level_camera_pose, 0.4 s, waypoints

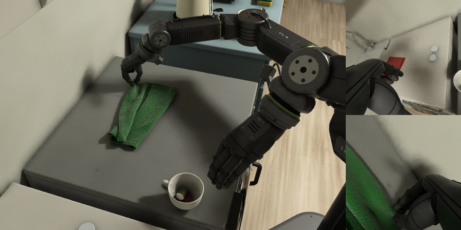R -146 705 909, -3 100 0, -100 -3 -9, 2, tips 12 27 104, 20 42 105, 7 41 106, -8 33 51, -17 33 46. L 111 468 362, 0 100 0, 89 0 45, 81, tips 13 10 103, 18 -89 104, 3 -90 105, -11 -90 102, -24 -88 86. Camera 1586, 0 69 72, 100 0 0
R464676477497600500400497491002t500500500i500500500m500500500r500500500l500500500 L528617341500600500589500545081t500500500i500500500m500500500r500500500l500500500

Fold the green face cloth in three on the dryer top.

R475667477490600501400490499000t502516495i498491497m497489495r500501497l500501498 L528617340500600500589500545081
